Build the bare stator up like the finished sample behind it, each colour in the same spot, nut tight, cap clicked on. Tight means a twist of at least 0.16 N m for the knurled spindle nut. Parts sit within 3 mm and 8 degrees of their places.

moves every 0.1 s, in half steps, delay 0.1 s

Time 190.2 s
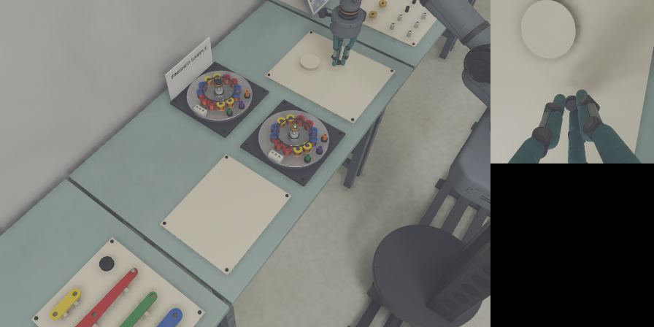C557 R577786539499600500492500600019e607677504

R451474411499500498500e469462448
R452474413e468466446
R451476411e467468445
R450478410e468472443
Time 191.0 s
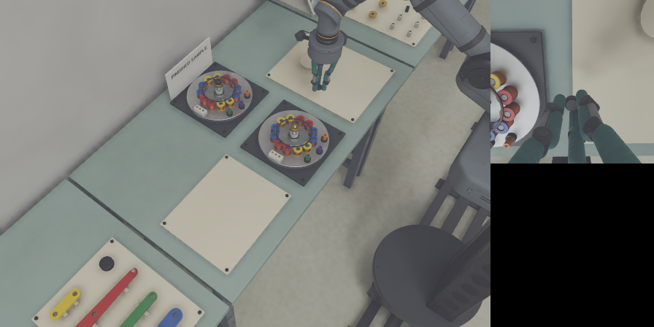C557 R555775500500600500492500600019e593662479

R450484410
R448486411
R449488413
R452492416
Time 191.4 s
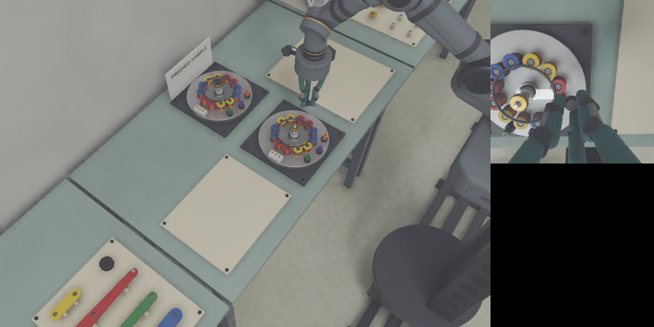C557 R544771480500600500492500600019e586659466

R459498428
R468502443
R480504465
R490504480
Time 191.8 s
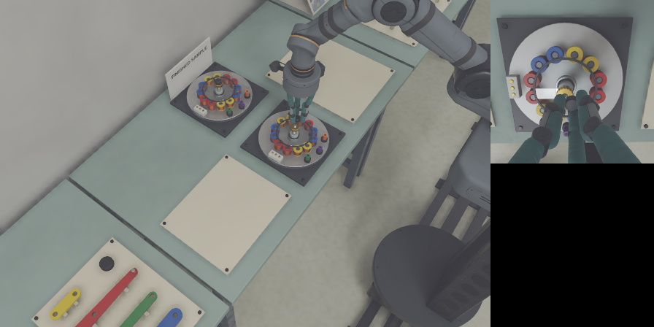C557 R536771465500600500492500600019e580660455

R497502492
hold
hold
R498506501
R498514501
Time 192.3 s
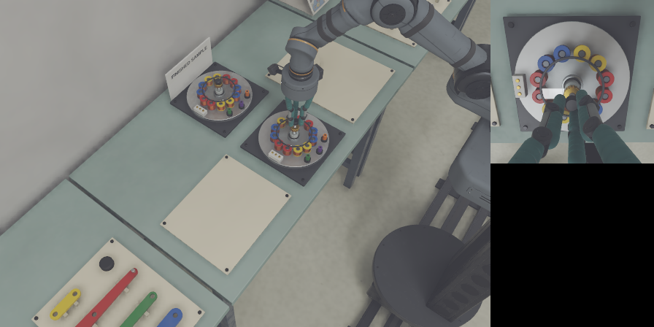C557 R535771464500600499492501600019e579660454

R498516501
R500514500503500500500
R500512500
R500514500
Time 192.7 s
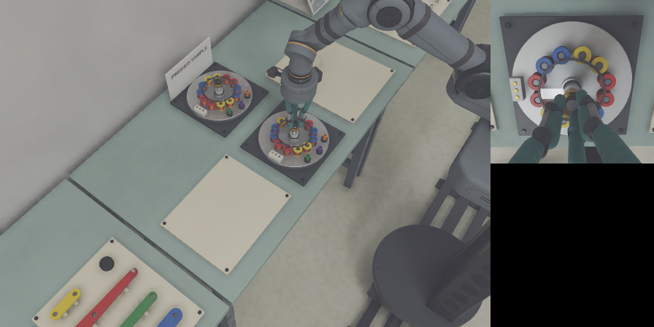C557 R535774464500600500492500600019e577662454

R500512500
R498512501
hold
hold
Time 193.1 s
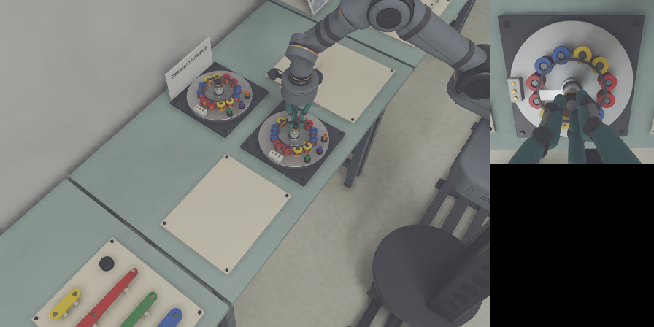C557 R535775464500600500492500600019e577663454

R498504501
R498498501
hold
hold
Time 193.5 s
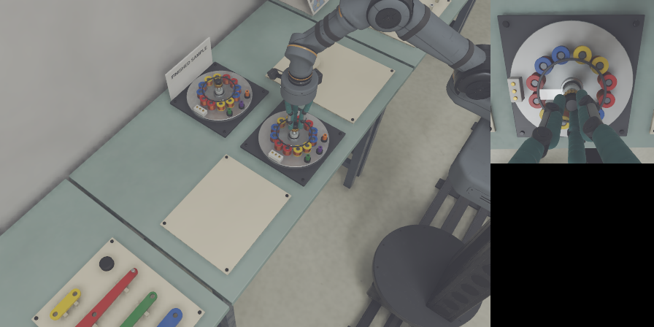C557 R535775464500600500492500600019e577662454

R498498501500500500514
R498498501500500500513
hold
hold
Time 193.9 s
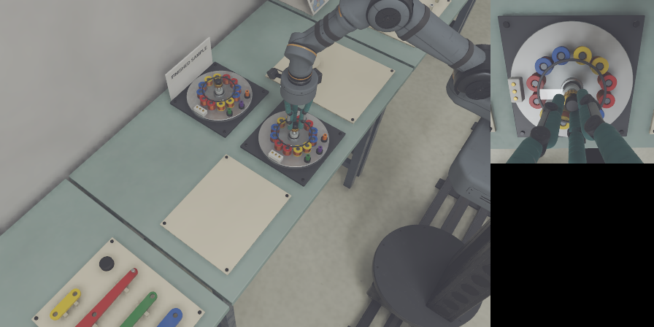C557 R534775464500600500492500600024e577662454

R502498499500500500538
R502488499
R500476500
R500458500
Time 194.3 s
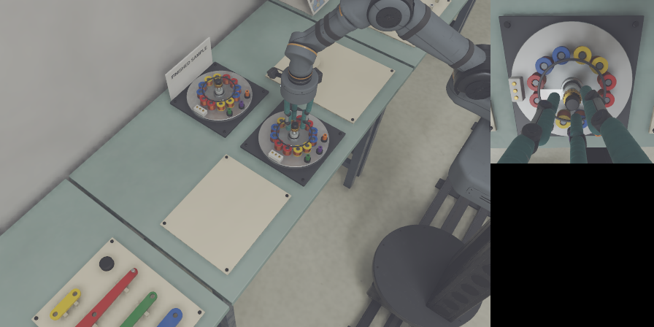C557 R535774464500600500492500600038e577662454

R500444500
R500430500
R500422500
R500428500
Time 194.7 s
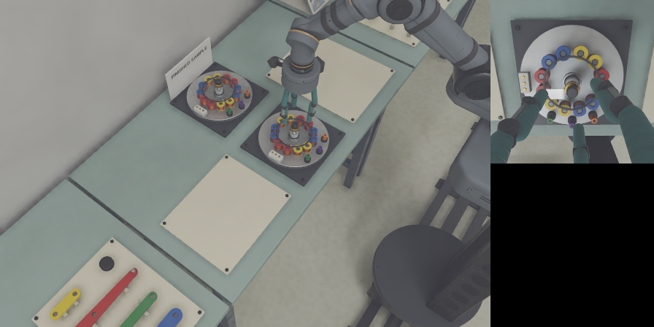C557 R535762464500600500492500600070e582655453

R498444501
R498462501
R500476500
hold
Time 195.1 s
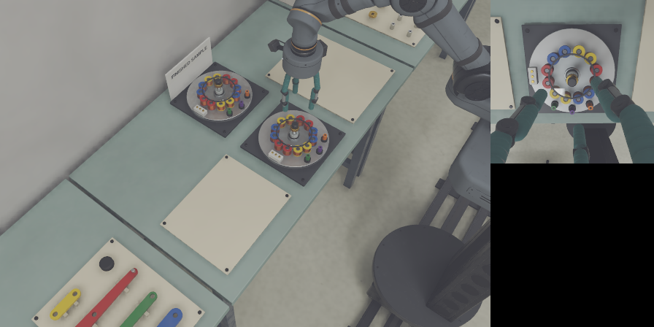C557 R535749464500600500492500600070e586650451

R500496500
hold
hold
hold
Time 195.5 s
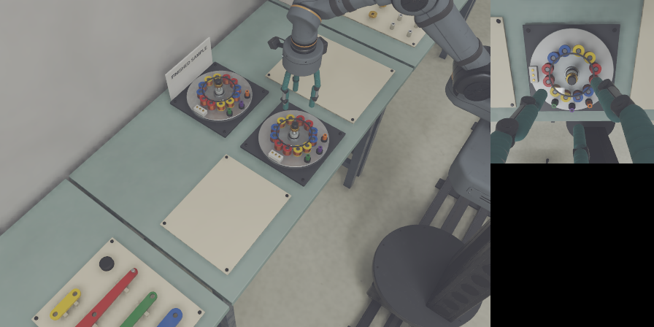C557 R535747464500600500492500600070e586649451

hold
hold
hold
hold
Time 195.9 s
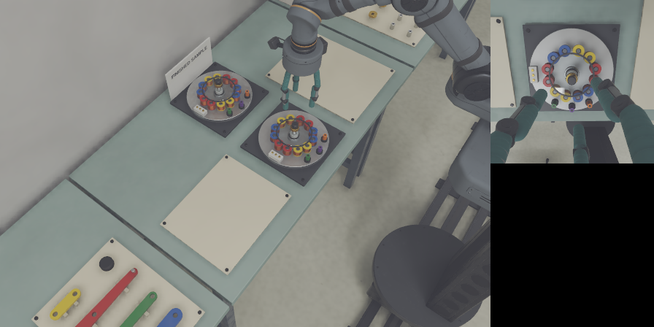C557 R535747464500600500492500600070e586649451

hold
hold
hold
hold
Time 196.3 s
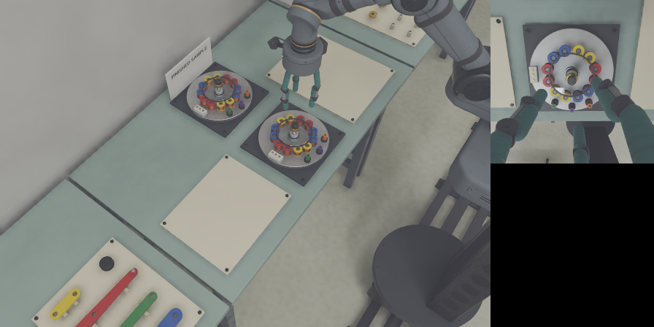C557 R535748464500600500492500600070e586650451

done
